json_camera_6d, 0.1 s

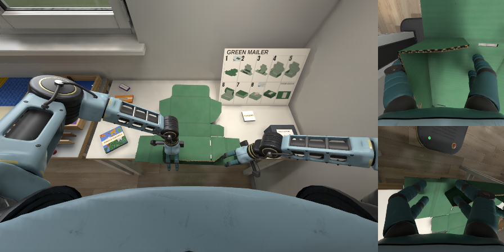R 199 158 652, -35 43 83, -91 4 -41, 52, tips 18 -34 131, 19 34 131, -19 35 131, -19 -34 131. L -71 141 681, 0 61 79, 3 -79 61, 112, tips 19 66 131, 19 -66 131, -19 -65 131, -19 67 131. Base. Head 0 62. Camera 1473, 0 -47 -88
{"right": {"position": [0.199, 0.158, 0.652], "rotation": [0.205, 0.902, -0.379, -0.913, 0.037, -0.406], "gripper": 0.052, "thumb": [0.018, -0.034, 0.131], "index": [0.019, 0.034, 0.131], "middle": [-0.019, 0.035, 0.131], "ring": [-0.019, -0.034, 0.131]}, "left": {"position": [-0.071, 0.141, 0.681], "rotation": [-1.000, -0.026, 0.014, 0.029, -0.793, 0.609], "gripper": 0.112, "thumb": [0.019, 0.066, 0.131], "index": [0.019, -0.066, 0.131], "middle": [-0.019, -0.065, 0.131], "ring": [-0.019, 0.067, 0.131]}, "base": [0.000, 0.000, 0.000], "head": [-0.001, 1.083]}

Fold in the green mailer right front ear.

{"right": {"position": [0.171, 0.129, 0.666], "rotation": [0.209, 0.898, -0.388, -0.925, 0.053, -0.375], "gripper": 0.052, "thumb": [0.018, -0.035, 0.131], "index": [0.019, 0.034, 0.131], "middle": [-0.019, 0.034, 0.131], "ring": [-0.019, -0.034, 0.131]}, "left": {"position": [-0.072, 0.144, 0.686], "rotation": [-0.999, -0.028, 0.019, 0.033, -0.777, 0.629], "gripper": 0.112, "thumb": [0.018, 0.066, 0.131], "index": [0.019, -0.064, 0.132], "middle": [-0.019, -0.064, 0.131], "ring": [-0.019, 0.064, 0.132]}, "base": [0.000, 0.000, 0.000], "head": [-0.001, 1.082]}
